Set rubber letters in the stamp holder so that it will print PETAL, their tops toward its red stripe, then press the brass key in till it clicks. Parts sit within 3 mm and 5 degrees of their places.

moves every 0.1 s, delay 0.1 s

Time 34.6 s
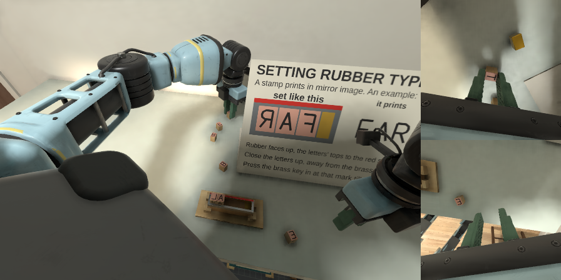C546 R565590285500600500598500522029e609547222 L519610390500600500557500418019e457550344 E542546

hold
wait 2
L500488500
L500476499500501500500
L497470493500505500500
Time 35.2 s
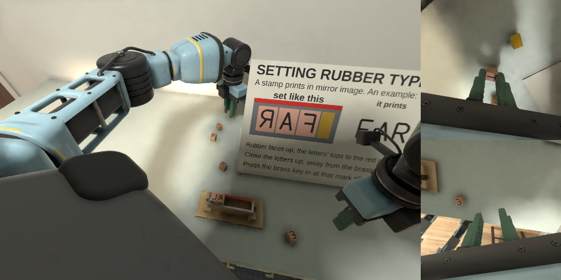C546 R565590285500600500598500522029e609547222 L519607390500600500557500418019e457549344 E542546

L492473486500511500500
L487480480500519500500e473489503
L484487476499526501500
L483493473499533501500
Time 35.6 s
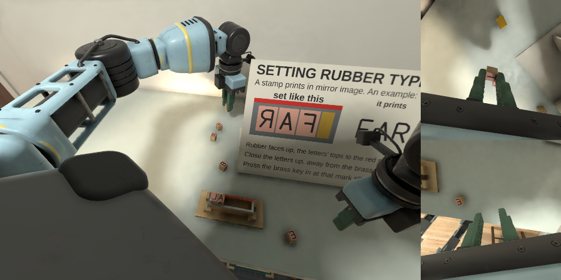C546 R565590285499600500598500522029e609547222 L514596382500600501533501406019e446543346 E542546

L483496472499539500500
L482498472499542500500
L481498472499542500500e472499497
L482499471500542500500e473497496
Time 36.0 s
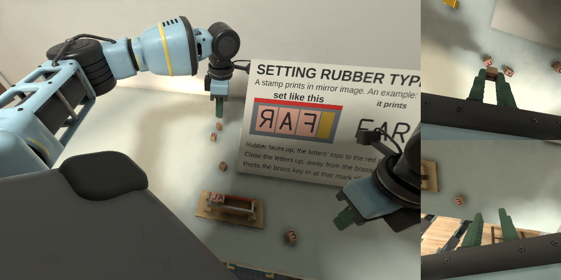C546 R565590285500600500598500522029e609547222 L506595370500600500473500404019e433544345 E542546

L484498470500542500500e476496496
L486498470499542501500
L488498470499542501500
L491498469499541500500
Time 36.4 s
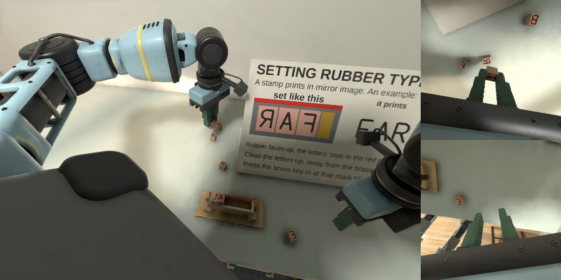C546 R565590285500600500598500522029e609547222 L500594357500600500421500438019e424543343 E542546

L493498468499542500500
L496498467500542500500
L499498467500542500500e496497499
L502498467500541500500e502496500
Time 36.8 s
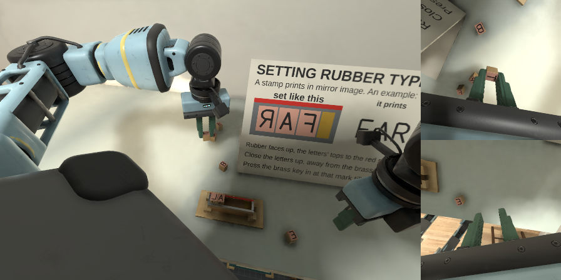C546 R565590285500600500598500522029e609547222 L497593343500600501400500497019e421543342 E542546

L504499467499542500500e506499502
L506500468499542500500e510501503
L507498469500542500500e513500503
L511496470500542500500e517498504
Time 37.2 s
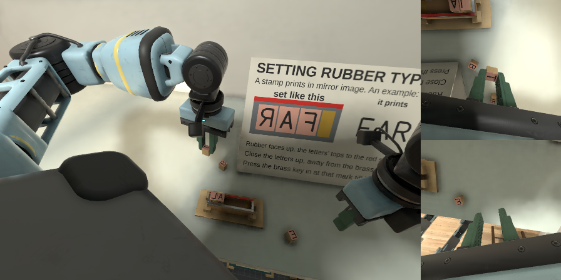C546 R565589285500600500598500522029e609546222 L500592329500600500417500556019e424542343 E542546

L513500469499542501500e522500505
L514500469499542500500e525501504
L515499470500541500500e526500504
L515500470500539500500e529500503
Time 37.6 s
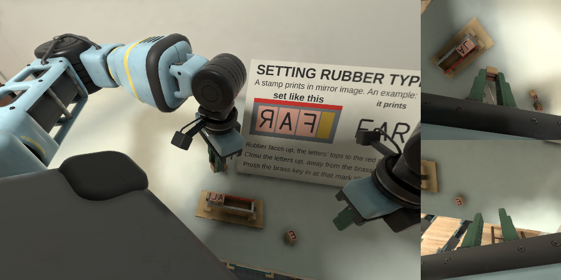C546 R565590285500600500598500522029e609547222 L506592316500600500466500594019e435543345 E542546

L515501470500537500500e530500502
L514503471499530500500
L512507474499523500500
L508514481500514500500
